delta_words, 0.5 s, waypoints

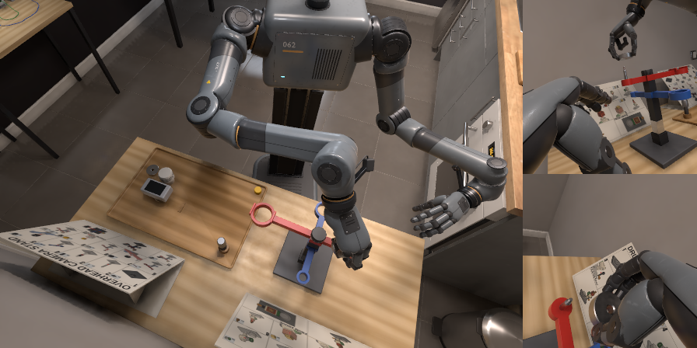R 196 619 178, 2 100 -1, 38 -2 -93, 41, tips 17 16 124, 26 73 125, 6 75 125, -13 42 57. L 473 768 310, -74 67 -9, 47 60 65, 96, tips 17 13 122, 29 -106 123, 6 -107 125, -18 -107 121. Base. Camera 976, 1 86 51, 100 -1 0

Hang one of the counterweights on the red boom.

R right 46 down 18 away 14 ccw 1 close 15t503529493i499485497m500485496r500499500 L right 0 B500500500
